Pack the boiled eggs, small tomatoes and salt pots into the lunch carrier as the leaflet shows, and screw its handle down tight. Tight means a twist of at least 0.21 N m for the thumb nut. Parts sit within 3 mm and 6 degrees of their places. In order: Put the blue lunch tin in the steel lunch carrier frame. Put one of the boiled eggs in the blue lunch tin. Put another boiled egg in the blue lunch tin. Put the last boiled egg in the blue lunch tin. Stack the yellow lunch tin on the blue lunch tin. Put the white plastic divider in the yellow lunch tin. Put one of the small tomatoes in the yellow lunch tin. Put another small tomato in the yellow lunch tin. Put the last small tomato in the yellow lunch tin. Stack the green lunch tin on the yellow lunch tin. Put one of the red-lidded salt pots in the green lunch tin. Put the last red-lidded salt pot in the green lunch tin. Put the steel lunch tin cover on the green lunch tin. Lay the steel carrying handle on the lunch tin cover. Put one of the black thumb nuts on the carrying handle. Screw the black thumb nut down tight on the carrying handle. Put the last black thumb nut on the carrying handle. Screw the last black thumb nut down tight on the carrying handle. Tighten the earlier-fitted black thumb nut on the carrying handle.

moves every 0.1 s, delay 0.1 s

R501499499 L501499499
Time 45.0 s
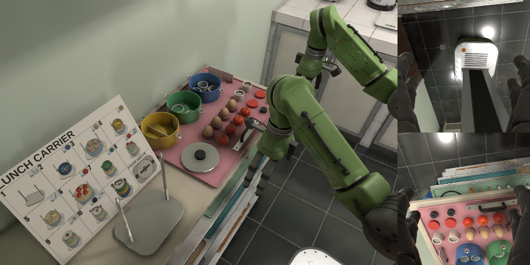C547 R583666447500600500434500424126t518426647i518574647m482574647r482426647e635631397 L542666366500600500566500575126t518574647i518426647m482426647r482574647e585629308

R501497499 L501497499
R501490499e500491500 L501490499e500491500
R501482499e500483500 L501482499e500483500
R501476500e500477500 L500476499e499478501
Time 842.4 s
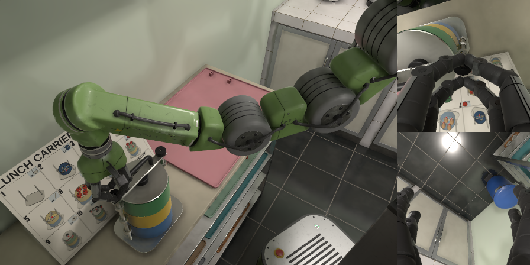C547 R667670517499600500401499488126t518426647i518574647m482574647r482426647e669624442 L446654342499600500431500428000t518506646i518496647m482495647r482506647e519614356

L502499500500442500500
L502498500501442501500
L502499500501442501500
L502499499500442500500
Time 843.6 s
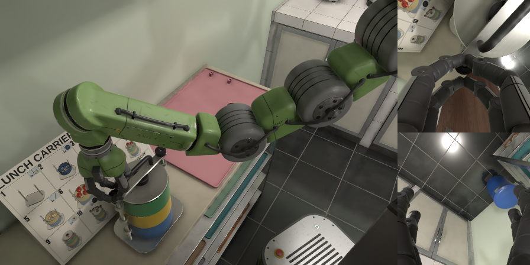C547 R667670517499600500401499488126t518426647i518574647m482574647r482426647e669624442 L446654342499600499599501515000t518506646i518496647m482495647r482506647e517619355

L502507500500489500500
L501505500500521501500
L502504500500545500500i500517492r500480490
L502504500500557499500
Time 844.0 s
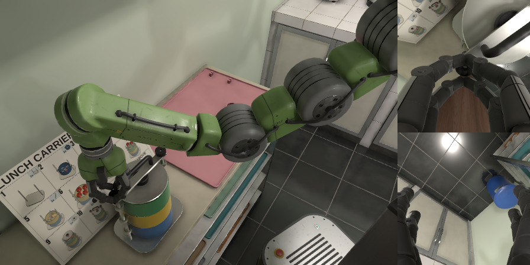C547 R667670517499600500401499488126t518426647i518574647m482574647r482426647e669624442 L446655342498600499599502516000t519507647i518496646m482495647r482506647e517620355

L502504500499559499500
L502504499499559499500
L502504499499559499500
L502504498499559499500
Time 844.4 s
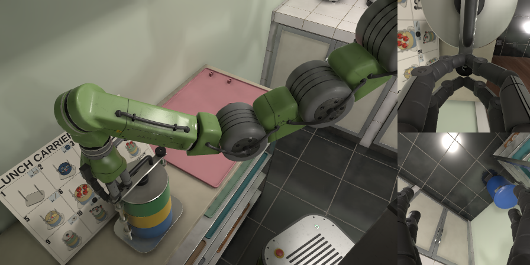C547 R667670517499600500401499488126t518426647i518574647m482574647r482426647e668624442 L446655342499600500579501439000t519507647i518496646m482495647r482506647e517619356

L503504498499560499500
L502504498499560500500
L502504498499559500500r500481490
L502504497499559499500r500480490
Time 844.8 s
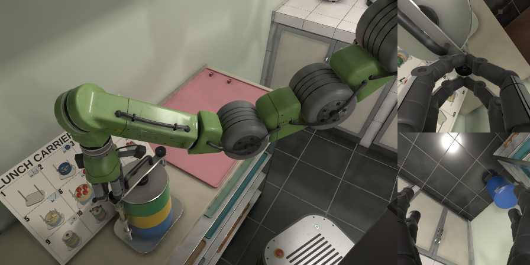C547 R667670517499600500401499488126t518426647i518574647m482574647r482426647e669624442 L446655343499600500508500400000t518506647i518496646m482495647r482506647e518618356

L501504498499560499500r500481490
L501504498500560500500
L501504499500559500500
L501504498499559500500
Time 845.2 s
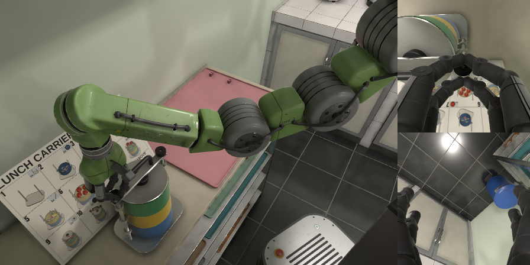C547 R667670517499600500401499488126t518426647i518574647m482574647r482426647e668624442 L446655342499600500432500427000t518506647i518496646m482495647r482506647e518616356

L501504498499560500500
L502504498500560500500
L502503498500559499500
L502503498500559500500
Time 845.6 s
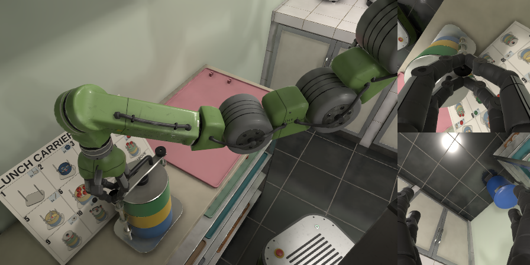C547 R667670517499600500401499488126t518426647i518574647m482574647r482426647e669624442 L446655342499600500400499501000t518506647i518496646m482495647r482506647e519614356

L501504498500560500500
L501503498499560500500
L501503498499556500500i500518491r500480490
L501501498500536500500i500517491r500481490
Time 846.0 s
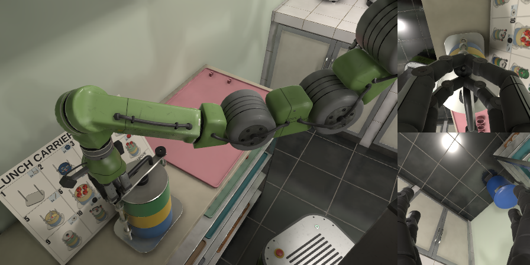C547 R667670517499600500401499488126t518426647i518574647m482574647r482426647e668624442 L446655342500600499433500574000t518506646i518496647m482495647r482506647e520611356

L501501498500515500500
hold
hold
L501497498
L501494498500497500500
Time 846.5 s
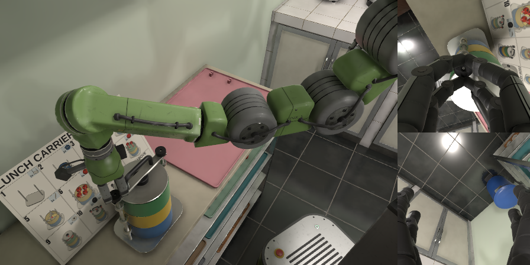C547 R667670517499600500401499488126t518426647i518574647m482574647r482426647e668624442 L446655342500600500451500587000t518506646i518496647m482495647r482506647e521610356

L501493498500478500500
L501494499500457501500
L501495499500445501500
L501496499500442501500i500518491r500480490
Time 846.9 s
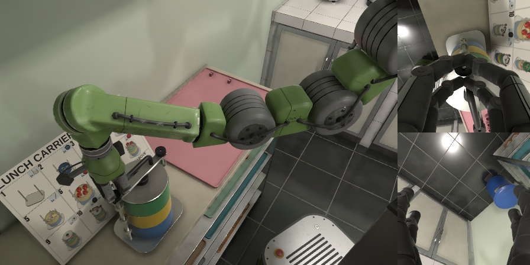C547 R667670517499600500401499488126t518426647i518574647m482574647r482426647e668624442 L447655342500600500427500568000t518506646i518496647m482495647r482506647e520610356

L501499499500442500500i500517491r500481490
L501500499500442500500
L501499500500442500500
L502499500500442500500
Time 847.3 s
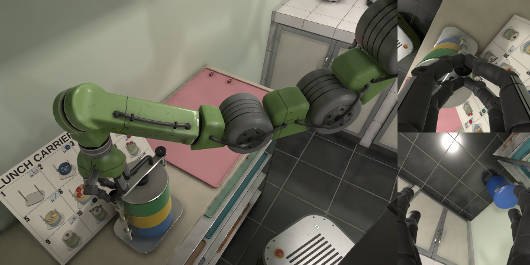C547 R667670517499600500401499488126t518426647i518574647m482574647r482426647e668624442 L446654342500600500400500492000t518506646i518496647m482495647r482506647e519613356

L501498500500442501500
L502499500501442501500
L502499500501442500500
L502499499501442500500
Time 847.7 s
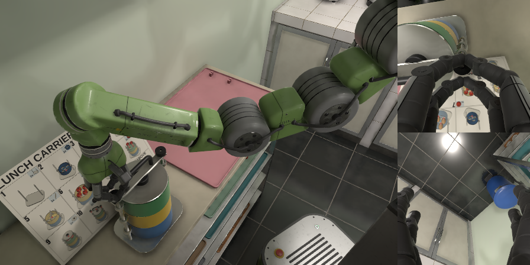C547 R667670517499600500401499488126t518426647i518574647m482574647r482426647e669624442 L446654342499600500439499421000t518506646i518496647m482495647r482506647e519616356

L501499499500442500500
L501499499500442500500
L501498500501442500500
L502498500501442501500
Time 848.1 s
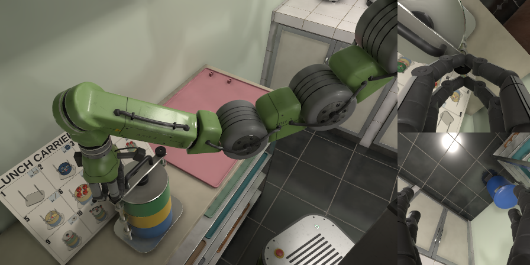C547 R667670517499600500401499488126t518426647i518574647m482574647r482426647e669624442 L446654342499600499517500402000t518506646i518496647m482495647r482506647e518617356

L502498500500442501500
L502499500500443500500
L502499500501443500500
L502499499501442500500
